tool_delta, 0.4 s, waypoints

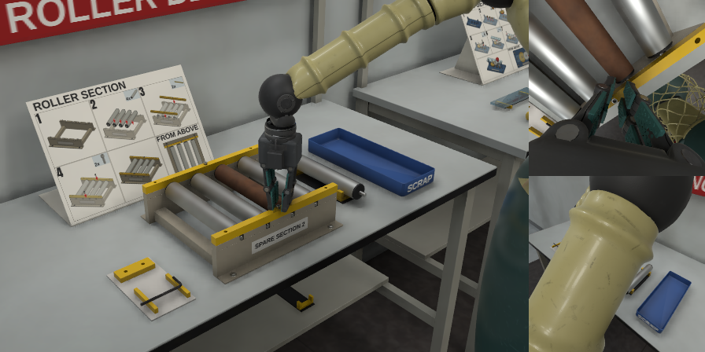R 30 667 1150, 0 100 0, 96 0 -28, 17. Camera 783, 0 47 88, 100 1 0

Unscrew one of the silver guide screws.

R497508500500501580501
